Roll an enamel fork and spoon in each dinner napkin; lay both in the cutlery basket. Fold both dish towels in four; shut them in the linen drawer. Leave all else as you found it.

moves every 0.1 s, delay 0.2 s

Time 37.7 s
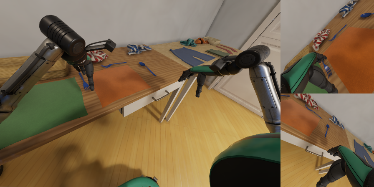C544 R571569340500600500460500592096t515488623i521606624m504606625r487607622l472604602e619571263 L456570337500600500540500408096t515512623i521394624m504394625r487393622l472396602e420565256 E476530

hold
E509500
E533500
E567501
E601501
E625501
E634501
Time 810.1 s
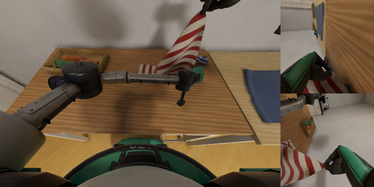C559 R553532346496570571405476518000t508543624i518545623m506544564r490543556l478542551e630534252 L567600339500562579400497502000t515463626i517449625m507457564r490459557l479460552e460560298 E500552

R500499500500499499500 L485493477498500500500
L485492477r500499499
R499500500500499499500 L485492478e487497501
L483492481498499500500
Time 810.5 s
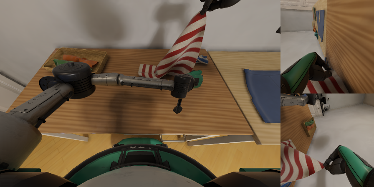C559 R553532346496570571404477517000t508543624i518545623m506544564r490543556l478542551e630535253 L561598330500563578400498502000t515463626i517449625m507455563r490458556l478459551e453561299 E500552

R500500500500499499500 L480491486
R500501500500499498500 L475492491497499500500
R500500500500499498500 L472491494
R500499500500499499500 L470491495497499500500
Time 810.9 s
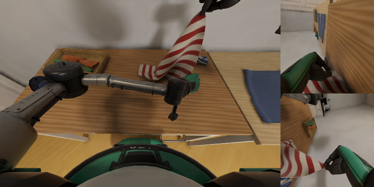C559 R553533346496570571404479515000t508543624i518545623m506544564r490543556l478542551e630535253 L553595323500565576400498502000t515463626i517449625m507455563r490457556l478459551e447560299 E500552

R500499500499499499500 L470491495497499500500
R500499499499498498500 L471492495497499499500
L471491495498499499500e471493496
R499499500500499499500 L471491495498499500500e472491496
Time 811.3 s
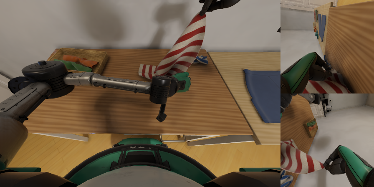C559 R553533346496571571403481514000t508543624i518545623m506544564r490543556l478542551e630535254 L541591320500568574400499501000t514463626i517449625m507455563r490457556l478459551e435559298 E500552

R500500500500499499500 L472490497498499500500e472490494
R500500500499498498500 L472489499497499500500
L472486502
R500500500499499498500 L473484505498500500500
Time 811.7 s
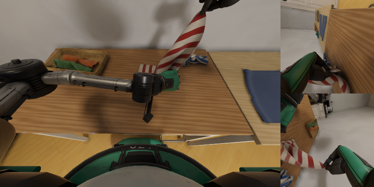C559 R553532346496571570402482512000t508543624i518545623m506544564r490543556l478542551e629535255 L529587318500570572400500500000t514463626i517449625m507455563r490457556l478459551e423556296 E500552

R500500500500499498500 L473482509498500500500
R500499500500498498500 L473480512498500500500
R500499500499498498500 L472480513
R499499500499499498500 L472480512498500500500
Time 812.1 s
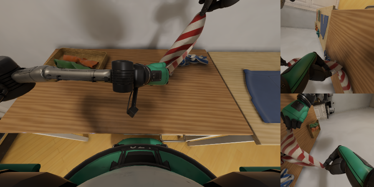C559 R553533346497572570402485510000t508543624i518545623m506544564r490543556l478542551e629535256 L518581321500572570400501500000t514463626i517449625m507455563r490457556l478459551e411551291 E500552

R499500500499499498500 L472479512
R500500500500499498500 L473478512
R501500500500498498500 L474478512498500501500
R500501499500498497500 L476477512
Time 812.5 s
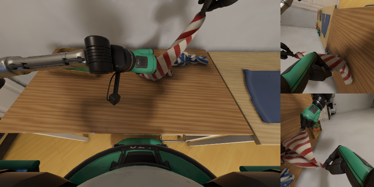C559 R553533347497573569401488508000t508543624i518545623m506544564r490543556l478542551e628536258 L507572326500573568400501500000t514463626i517449625m507455563r490457556l478459551e400544285 E500552

R500501499 L479476514499499500500
R500502500499499498500 L482476515
R500503500499499498500 L486475516500499499500
R500504500499498498500 L489475517
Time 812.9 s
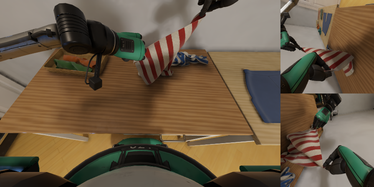C559 R553533346498573569401491506000t508543624i518545623m506544564r490543556l478542551e628536259 L497563331500574567400501499000t514463626i517449625m507455563r490457556l478459551e393538279 E500552

R500505500500498498500 L490475516500499500500
R500505500499499498500 L489474516500499500500e500488500
R500505500499499498500 L488474516500499499500e498488498
R500504499500499498500 L488474516
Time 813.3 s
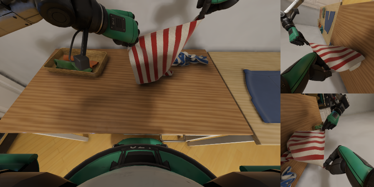C559 R553535346498573568400494504000t507543624i518544623m506544564r490543556l478542551e627536260 L492553337500574567400501498000t514463626i517449625m507455563r490457556l478459551e392534277 E500552

R500504499500498498500t508508498 L489473516500499499500
R501504500499498498500 L490474516
R501503500499499498500t508509498i501494498 L493483510
R501501500500500499500t508510497i501492496m500501499
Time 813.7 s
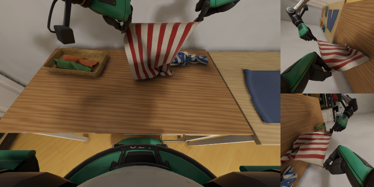C559 R553537346499574567400497502000t508543623i518545623m506544564r490543556l478542551e627537260 L488542344500574567400503497000t514463626i517449625m507455563r490457556l478459551e392530277 E500552

Rt509512496i502490495
R501499500t509513496i502488495r500501500 L499500501
Rt509515495i503487494
Rt509516494i503485493 L499500500
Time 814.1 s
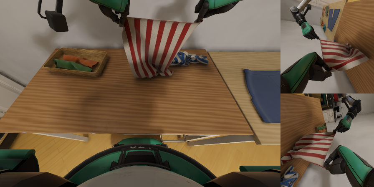C559 R553537346499574567400498501000t508544623i518545623m506545563r490543556l478542551e627537260 L487539345500574567400503497000t514463626i517449625m507455563r490457556l478459551e392529278 E500552

R500495500e499500501 L498497499e500500499
R500490500r500500499l500500499e498497502 L498491499e501499500
R501483499e497492501 L499485499501499500500e503496500
R501479499e496488500 L499480499e504491499
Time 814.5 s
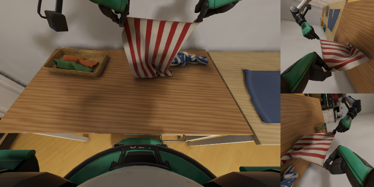C559 R553537346499574567400498501000t508544623i518545623m506545563r490543556l478542551e627538261 L486539346500574567400503497000t514462626i517449625m507455563r490457556l478459551e392530278 E500552

R501473499501500500500e496483501 L500474499e505485498
R501472499e495482502 L499472499e505484499
R501473500e495482502 L499474500e505483499
R501475501e496481501 L499476501e504482498
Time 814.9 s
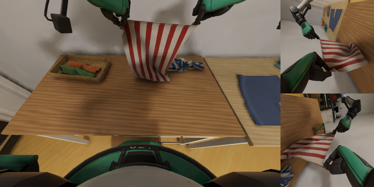C557 R553537350499574568400498501000t508544623i518544623m506545563r490543556l478542550e625542265 L486538349500574568400503497000t514462626i517449625m507455563r490457556l478459551e394535281 E500552

R501477501e496481500 L499479501e503482497
R501478500e497480500 L499479500e503482497
R501478500e497480500 L499478500e503482498
R501478500e497481501 L499479500e503482498
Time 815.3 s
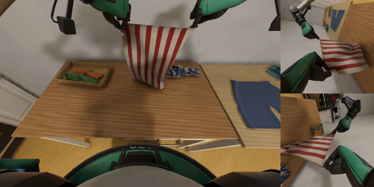C555 R553537353499574568400498501000t508544623i518544623m506545563r490543556l478542550e623545269 L486538352500574567400503497000t514462626i517449625m507455563r490457556l478459551e396538284 E500552

R501479501e497482500 L499480501e502483498
R501479501e497481500 L499480501e502483498
R501478501e497480500 L499479500e503482498
R501478500e498480500 L499480500e502482498
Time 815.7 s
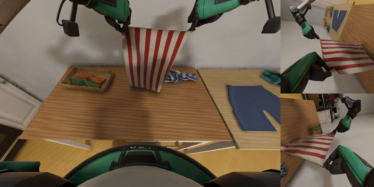C554 R553538356499574568400498501000t508544623i518544623m506545563r490543556l478542550e622547272 L486539355500574567400503497000t514462626i517449626m507455563r490457556l478459551e397540286 E500552

R501480500e498482500 L499480500500500500500e502483499
R501483500e498484500 L499483501e502485499
R501481501e497484501 L499482501e503485499
R501479501e497481501 L499481501e503484499
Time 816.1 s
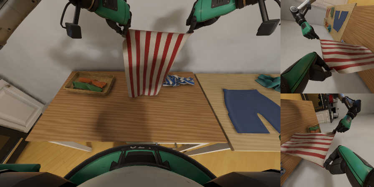C553 R553538357499574568400498501000t508544623i518544623m506545563r490543556l478542550e621548274 L486539356500574567400503497000t514462626i517449626m507455563r490457556l478459551e398542288 E500552

R501478501e497480501 L500479500e503483500
R501479500e497482501 L500480500e503484500
R501483500e498484500 L499484500e502486499
R501489500499500500500e498488499 L499489501e502491499
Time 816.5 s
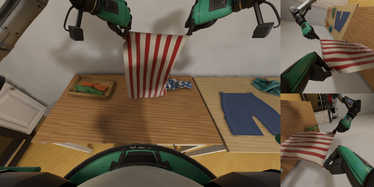C552 R553539359499574568400498501000t508544623i518544623m506545563r490543556l478542550e620550275 L486541358500574567400503497000t514462626i517449626m507455563r490457556l478459551e400544289 E500552

R501494500e498495500 L499496500e502498500
Re499500501 L499499500e502502500
R500501500
hold
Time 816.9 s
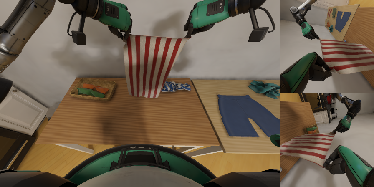C552 R553542359499574567400498501000t508544623i518544623m506545563r490543556l478542550e619552276 L486543358500574567400503497000t514462626i517449626m507455563r490457556l478459551e401547289 E500552

hold
hold
hold
hold
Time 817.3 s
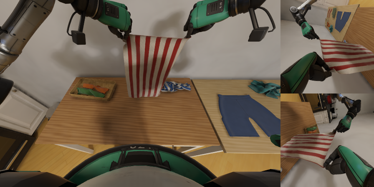C552 R552541359499574567400498501000t508544623i518544623m506545563r490543556l478542550e619552276 L486543358500574567400503497000t514462626i517449626m507455563r490457556l478459551e401547289 E500552

hold
hold
hold
hold
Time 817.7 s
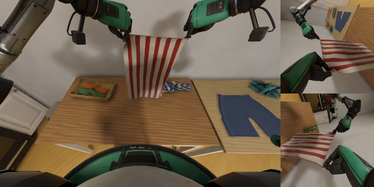C552 R552541359499574567400498501000t508544623i518544623m506545563r490543556l478542550e619552276 L486543358500574567400503497000t514462626i517449626m507455563r490457556l478459551e401547289 E500552

hold
hold
hold
hold
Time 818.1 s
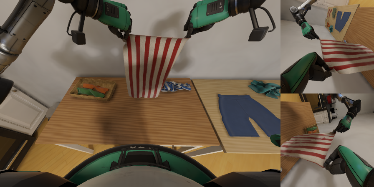C552 R552541359499574567400498501000t508544623i518544623m506545563r490543556l478542550e619552276 L486543358500574567400503497000t514462626i517449626m507455563r490457556l478459551e401547289 E500552

hold
hold
hold
hold
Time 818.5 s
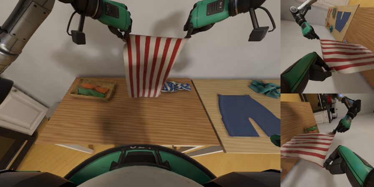C552 R552541359499574567400498501000t508544623i518544623m506545563r490543556l478542550e619552276 L486543358500574567400503497000t514462626i517449626m507455563r490457556l478459551e401547289 E500552

hold
hold
hold
hold
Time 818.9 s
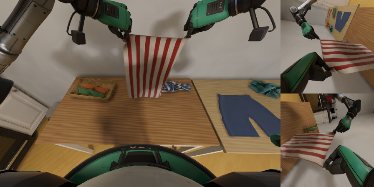C552 R552541359499574567400498501000t508544623i518544623m506545563r490543556l478542550e619552276 L486543358500574567400503497000t514462626i517449626m507455563r490457556l478459551e401547289 E500552

hold
hold
hold
hold
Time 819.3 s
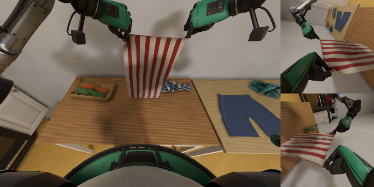C552 R552541359499574567400498501000t508544623i518544623m506545563r490543556l478542550e619552276 L486543358500574567400503497000t514462626i517449626m507455563r490457556l478459551e401547289 E500552

hold
hold
hold
hold
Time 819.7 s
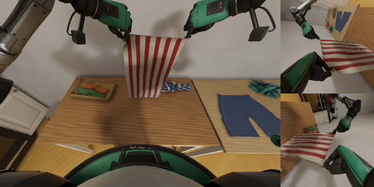C552 R552541359499574567400498501000t508544623i518544623m506545563r490543556l478542550e619552276 L486543358500574567400503497000t514462626i517449626m507455563r490457556l478459551e401547289 E500552

hold
hold
R500498499495503503500 L498500499498500500500
R499498498489505506500 L496500497497500500500
R498498497485506507500 L495499496497500501500
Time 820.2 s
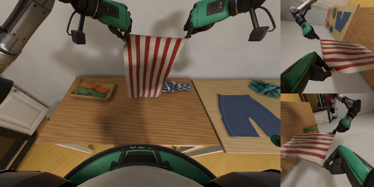C552 R552541359499574567400498501000t508544623i518544623m506545563r490543556l478542550e619552276 L486543358500574567400503497000t514462626i517449626m507455563r490457556l478459551e401547289 E500552

R497499497485506507500 L495499496497500501500
R497498497485507508500 L495500496496500501500
R498499498485507508500 L495500496496500500500
R499499498485506508500 L495500496496500500500
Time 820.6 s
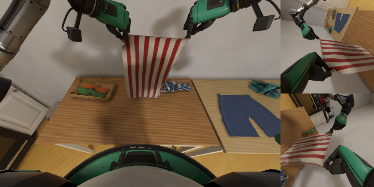C552 R551541358497585553401490510000t508544623i518544623m506545563r490543556l478542550e617551279 L485543357500577564400502497000t514462626i517449626m507455563r490457556l478459551e401546289 E500552

R499499498485506508500 L495500496496501501500
R499499497485506508500 L495500496497501501500
R498499497485506507500 L496499496497500500500
R498499497485506507500 L496500496496500500500
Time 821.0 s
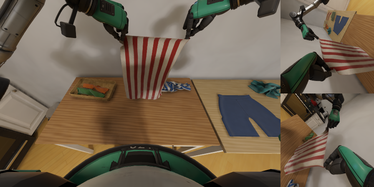C552 R550541356491593534404483521000t508544623i518544623m506545563r490543556l478542550e614551282 L483543355500580560400501498000t514462626i517449626m507455563r490457556l478459551e400546289 E500552

R498499497485507508500 L495499495496500501500
R499499497485507508500 L495499496496500501500
R499500498485506508500 L495499496497500501500
R499500498485506508500 L496500496497500500500
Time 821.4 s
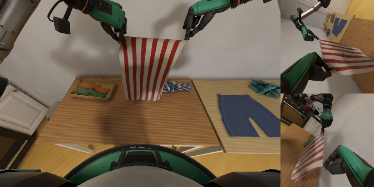C552 R549542354483597515408479534000t508544623i518544623m506545563r490543556l478542550e613550284 L482543353500583556400501499000t514462626i517449625m507455563r490457556l478459551e400545288 E500552

R498501497485506507500 L495500496496500500500
R498500497485506507500 L495500496496501501500
R498501497486506508500 L495499496496501501500
R499501497486506508500 L496499496496500501500
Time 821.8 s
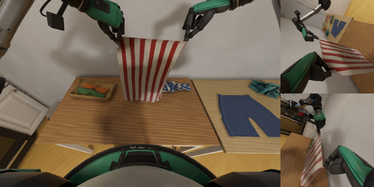C552 R548542352473596496414478546000t508544623i518544623m506545563r490543556l478542550e612551285 L480543351500586551400500500000t514462626i517449625m507455563r490457556l478459551e399545288 E500552

R499501497485506508500 L496499496496500500500
R499500497485506508500 L496499496497500500500
R499501497485506508500 L495500496497501500500
R498501496485506507500 L495500495496501501500
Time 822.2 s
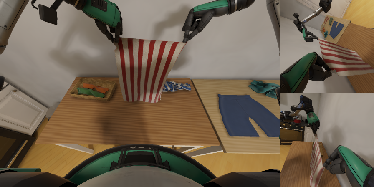C552 R547542351462590480421480558000t508544623i518544623m506545563r490543556l478542550e611552285 L478542350500588547400499501000t514462626i517449625m507455563r490457556l478459551e399544288 E500552

R497501495486507507500 L494499494496500501500
R497501493492510504500 L494499493496500500500
R496501491498513501500e517499480 L493499493496500500500
R495499489501515500500e520496476 L493499491495500500500
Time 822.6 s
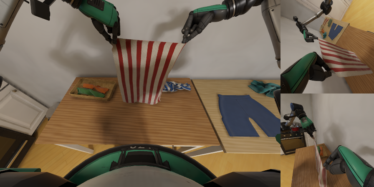C552 R545542349451580466428485568000t508544623i518544623m506545563r490543556l478542550e611554284 L477542347499591542400499502000t514462626i517449625m507455563r490457556l478459551e399544288 E500552

R495499487502515500500e518496476 L492499490495500500500
R494499487502515499500 L491499490495500500500
R493499488502515499500 L491499491495500500500
R493499489502515499500 L492500492495500500500
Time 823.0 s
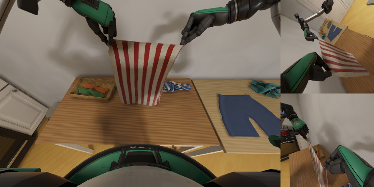C552 R543542345444579475443485581000t508544623i518544623m506545563r490543556l478542550e618554276 L474542344500593536400499502000t514462626i517449625m507455563r490457556l478459551e397543286 E500552

R494499489502515499500 L492500492495500500500
R494499488502515499500 L492500492495500500500
R494499488502514500500t509511497i502491496 L492499492495500500500
R496499492501508500500t508507499i501495498 L495499494
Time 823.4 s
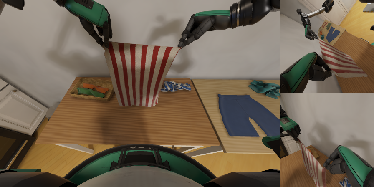C552 R540542341442581490462484591000t507544623i518544623m506545563r490543556l478542550e624551267 L470542340500595530400499502000t514462626i517449625m507455563r490457556l478459551e396543285 E500552

R499500497500503500500
Ri501495498l500500501
Rr500500501
L500500501
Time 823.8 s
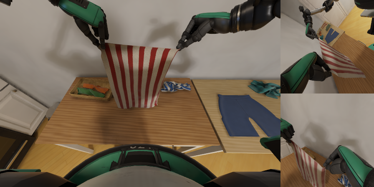C552 R539542338441581499474482595000t507544623i518544623m506545563r490543556l478542550e627548262 L468542338500597526400500502000t514462626i517449625m507455563r490457556l478459551e395543284 E500552

Rm500499501
R500499499l501500500
B496501500
B487503500
